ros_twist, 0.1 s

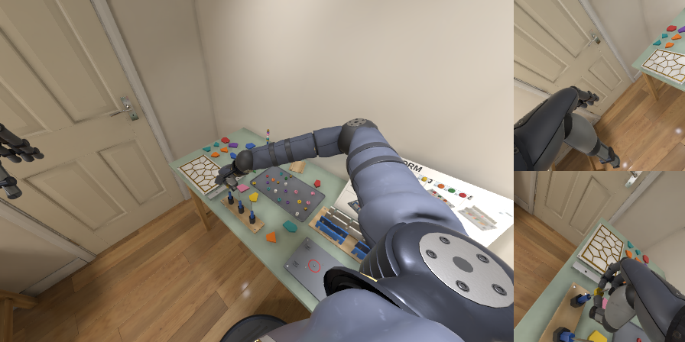R 592 -186 115, 0 0 -100, 97 26 0, 5, tips 18 32 106, 19 60 108, 6 44 64, -10 43 57, -22 41 52. L 549 217 439, 0 0 -100, -100 0 0, 96, tips 15 12 123, 21 -106 124, 4 -106 125, -13 -107 122, -28 -104 102. Base. Head -31 44. Camera 121 -42 662, 62 -37 -69, -51 -86 0

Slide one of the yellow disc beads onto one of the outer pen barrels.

right_twist: {linear: {x: -0.005, y: 0.003, z: -0.095}, angular: {x: 0.00, y: 0.00, z: 0.00}}
right_gripper: {position: 0.001}
right_thumb: {thumb_x: 0.000, thumb_y: 0.000, thumb_z: 0.000}
right_index: {index_x: 0.000, index_y: 0.000, index_z: 0.000}
right_middle: {middle_x: 0.000, middle_y: 0.000, middle_z: 0.000}
right_ring: {ring_x: 0.000, ring_y: 0.000, ring_z: 0.000}
right_little: {little_x: 0.000, little_y: 0.000, little_z: 0.000}
left_twist: {linear: {x: 0.000, y: 0.000, z: 0.000}, angular: {x: 0.00, y: 0.00, z: 0.00}}
left_gripper: {position: 0.096}
left_thumb: {thumb_x: 0.000, thumb_y: 0.000, thumb_z: 0.000}
left_index: {index_x: 0.000, index_y: 0.000, index_z: 0.000}
left_middle: {middle_x: 0.000, middle_y: 0.000, middle_z: 0.000}
left_ring: {ring_x: 0.000, ring_y: 0.000, ring_z: 0.000}
left_little: {little_x: 0.000, little_y: 0.000, little_z: 0.000}
cmd_vel: {linear: {x: 0.000, y: 0.000}, angular: {z: 0.00}}
head: {pan: 0.00, tilt: 0.00}
